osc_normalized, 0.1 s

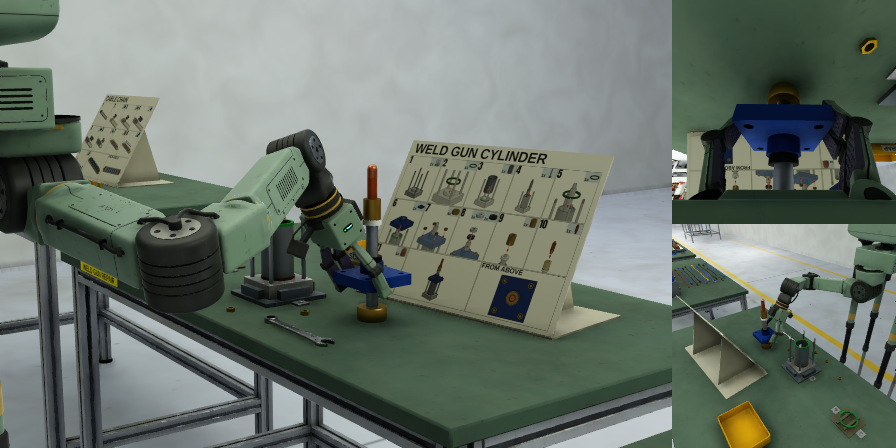R 692 -155 60, 51 0 -86, 0 100 0, 89. Base. Camera -196 -1355 408, 56 81 -17, 82 -57 0

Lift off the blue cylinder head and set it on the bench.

[-0.002, 0.001, -0.043, 0.000, 0.000, 0.000, -0.20, 0.000, 0.000, 0.000]
